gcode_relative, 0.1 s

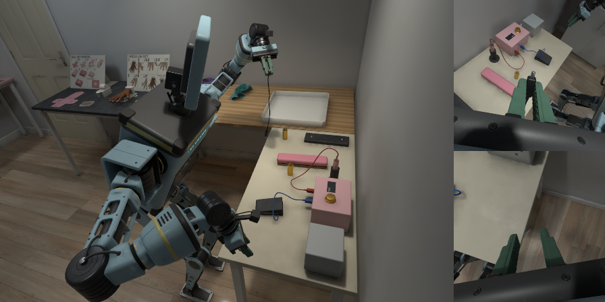R 451 -307 938, 31 19 -93, 50 -86 -1, 32. L 362 372 1222, 37 -68 -64, -88 -48 0, 11. Base. Camera 643 -763 1649, -35 74 -58, 93 35 -11

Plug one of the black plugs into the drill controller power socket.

T2 G91 G1 X0.0 Y0.0 Z0.0 A0.0 B0.0 C0.0 S0.2
